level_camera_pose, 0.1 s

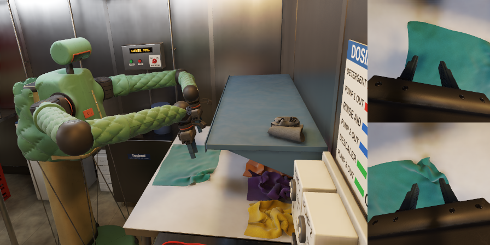R 1 608 1246, 20 98 -4, -21 0 -98, 47. L 49 607 1546, 20 98 -4, -21 1 -98, 47. Base. Camera 1646, -3 34 94, 100 8 0
R500652561520598496479500402047 L512652636520598496479501402047 B500500500

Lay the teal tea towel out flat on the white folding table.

R501652561520598495478500402047 L513652637520598495475500403047
